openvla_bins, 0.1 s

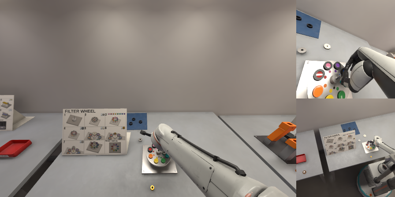R 114 321 623, 0 88 47, 53 -40 75, 0, tips 24 55 153, 27 74 155, 9 62 105, -14 57 94, -30 56 85. Base. Camera 630, 0 -89 -46

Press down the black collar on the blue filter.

128 128 128 128 128 128 0 128 128 128 128 128 128 128 128 128 128 128 128 128 128 128 128 128 128
